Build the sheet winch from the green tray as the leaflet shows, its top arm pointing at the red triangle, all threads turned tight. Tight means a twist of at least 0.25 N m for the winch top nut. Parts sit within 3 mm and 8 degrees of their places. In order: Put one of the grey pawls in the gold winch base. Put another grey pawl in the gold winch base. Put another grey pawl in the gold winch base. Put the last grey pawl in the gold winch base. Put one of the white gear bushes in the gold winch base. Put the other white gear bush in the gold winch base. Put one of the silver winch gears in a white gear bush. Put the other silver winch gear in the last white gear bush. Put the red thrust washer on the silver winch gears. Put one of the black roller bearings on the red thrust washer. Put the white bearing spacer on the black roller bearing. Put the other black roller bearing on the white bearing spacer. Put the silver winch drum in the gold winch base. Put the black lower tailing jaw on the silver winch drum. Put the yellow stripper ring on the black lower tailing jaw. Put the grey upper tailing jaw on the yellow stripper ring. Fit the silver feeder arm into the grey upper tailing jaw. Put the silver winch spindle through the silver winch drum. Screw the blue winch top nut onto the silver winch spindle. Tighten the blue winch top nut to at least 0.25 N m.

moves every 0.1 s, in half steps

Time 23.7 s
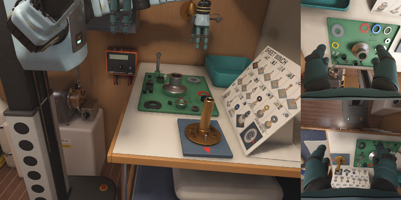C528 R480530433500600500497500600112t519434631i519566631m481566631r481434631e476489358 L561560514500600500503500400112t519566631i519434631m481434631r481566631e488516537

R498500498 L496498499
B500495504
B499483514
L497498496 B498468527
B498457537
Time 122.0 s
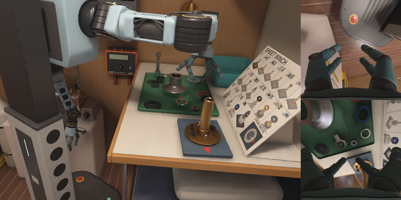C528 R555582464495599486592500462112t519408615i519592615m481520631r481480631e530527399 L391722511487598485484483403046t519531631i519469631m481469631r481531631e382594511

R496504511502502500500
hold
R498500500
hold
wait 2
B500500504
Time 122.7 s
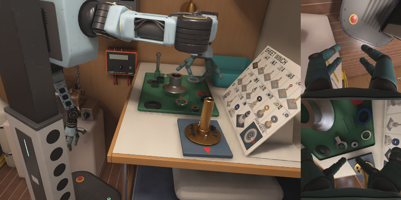C528 R555583465494599487592500462112t519408615i519592615m481520631r481480631e531527400 L390722511487598485484483403046t519531631i519469631m481469631r481531631e381594511

B500500517
B500500535
B500500550
B500500560
B499500563
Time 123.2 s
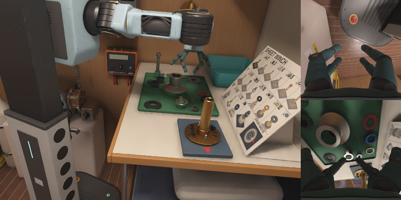C528 R551583486497599486597500475112t519408615i519592615m481520631r481480631e536527417 L382723508490598483498482402046t519531631i519469631m481469631r481531631e373594506

B499500560
B499500552
B500500539
B500500521
hold
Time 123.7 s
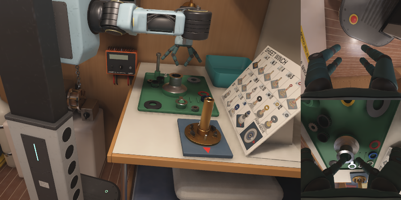C528 R543583509499599486600500492112t519408615i519592615m481520631r481480631e540527439 L372722502493598481515483403046t519531631i519469631m481469631r481531631e364594499

hold
hold
hold
hold
R495490507
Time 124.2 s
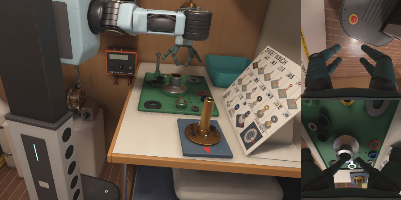C528 R543583508499599486600500492112t519408615i519592615m481520631r481480631e540527439 L373722502493598481515483403046t519531631i519469631m481469631r481531631e364594499

R492478515
R481464549
R469452586
R458448618
R450452635
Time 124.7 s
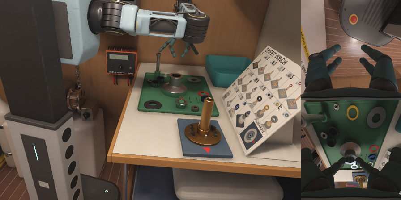C528 R539575522498599486600501492112t519408615i519592615m481520631r481480631e541532452 L373722502492598481515483403046t519531631i519469631m481469631r481531631e364594499

R447476642
R447510638e465514641
R453558617e463514613
R464598593 Le500500500
R475630563
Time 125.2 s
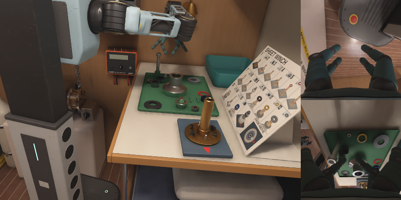C528 R530580546498599485600501492112t519408615i519592615m481520631r481480631e535536478 L373722502493598481515483403046t519531631i519469631m481469631r481531631e365594498

R484644539
R491632520
R497608507
R498572500
R500542498
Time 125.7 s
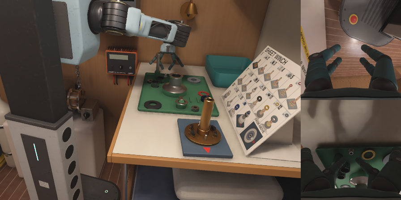C528 R528605551498599486600500492112t519408615i519592615m481520631r481480631e531544483 L373722502493598481515483403046t519531631i519469631m481469631r481531631e364594499

hold
R498508498
hold
hold
hold
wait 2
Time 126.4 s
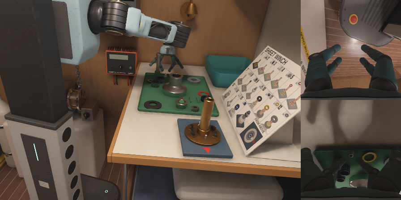C528 R528607551499599486600500492112t519408615i519592615m481520631r481480631e531545482 L373722502493598481515483403046t519531631i519469631m481469631r481531631e364594499

R499506496500498500500
R499514496
R499522496
R499528496
R498526498
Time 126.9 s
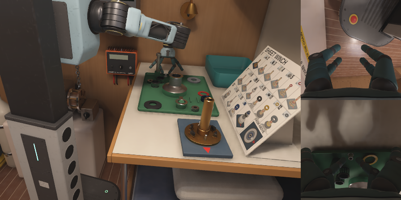C528 R529611551499599486600500493112t519408615i519592615m481520631r481480631e531546482 L373722502493598481515483403046t519531631i519469631m481469631r481531631e364594499

R498520498
hold
hold
hold
hold
Rm500493500r500507500
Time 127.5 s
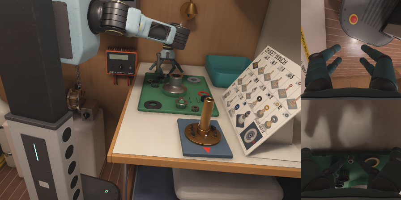C528 R529613551499599486600500493112t519408615i519592615m481520631r481480631e531547482 L373722502493598481515483403046t519531631i519469631m481469631r481531631e364594499

Rm500490498r500511498
Rm500489498r500511498
Rm500489497r500511497
Rm500489497r500511496
Rm500489496r500512495
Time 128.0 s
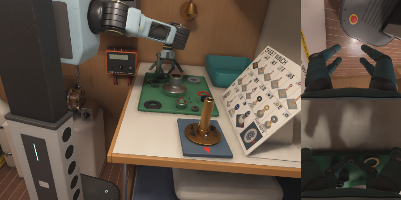C528 R529613551499599486600500493112t519408615i519592615m481512631r481488631e531547482 L373722502493598481515483403046t519531631i519469631m481469631r481531631e364594499

hold
hold
Rr500511496
hold
hold
R498490498
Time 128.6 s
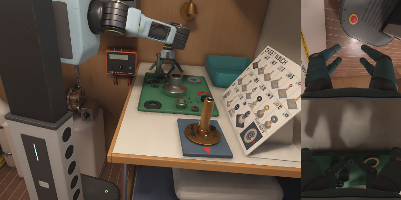C528 R529613551499599486600500493112t519408615i519592615m481512631r481488631e531547482 L373722502493598481515483403046t519531631i519469631m481469631r481531631e364594499

R501478494500504498500
R513456480500522498500
R525436466500542500500
R535428454500562500500
R539428449500574500500
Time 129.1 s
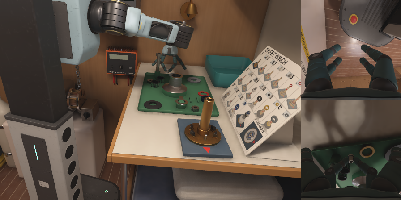C528 R532604547497599487597500474112t519408615i519592615m481512631r481488631e534544477 L373722502493598481515483403046t519531631i519469631m481469631r481531631e364594499

R539434449500582500500
R537440450500584500500
R533444452500584500500
R531446451498584500500
R529448451498586500500
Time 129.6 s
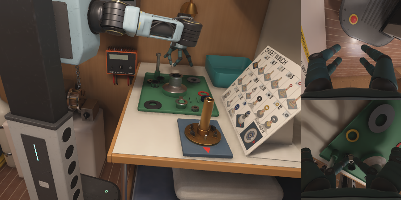C528 R540592537490599491567500425112t519408615i519592615m481512631r481488631e539539465 L373722502493598481515483403046t519531631i519469631m481469631r481531631e364594499

R527450451498586500500
R525450450500586500500
R525450450500584502500
R522450448500584502500
R520448448500584500500
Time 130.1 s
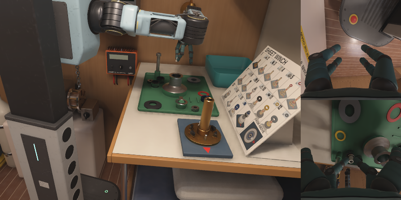C528 R545582527486599499513500401112t519408615i519592615m481512631r481488631e541533452 L373722502493598481515483403046t519531631i519469631m481469631r481531631e364594499

R520446446500586500500
R520444444498586500500
R519440442498584502500
R519438442498582500500
R516440447500570500500
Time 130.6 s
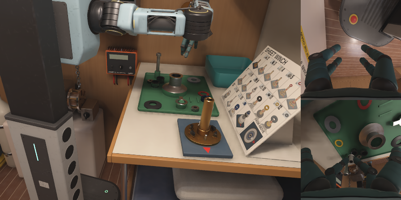C528 R550571517488599506455500411112t519408615i519592615m481512631r481488631e540526439 L373722502493598481515483403046t519531631i519469631m481469631r481531631e364594499

R513448453500556500500
R509462466500536500500
R505476479500522500500
hold
hold
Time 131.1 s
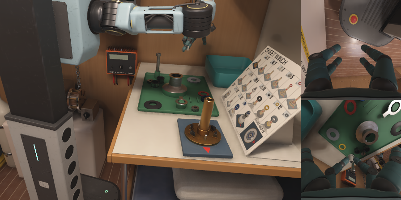C528 R552564510490599510433501426112t519408615i519592615m481512631r481488631e538523432 L373722502493598481515483403046t519531631i519469631m481469631r481531631e364594499

R498498498498500500500
R498498498
hold
hold
B500500497
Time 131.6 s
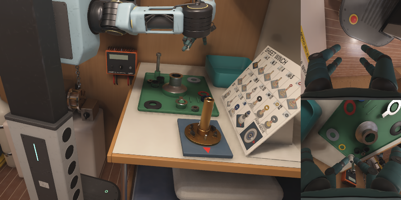C528 R552564510490599509433500426112t519408615i519592615m481512631r481488631e538523432 L373722502493598481515483403046t519531631i519469631m481469631r481531631e364594499

B500500490
B500500479
B500500467
B500500456
B500500447
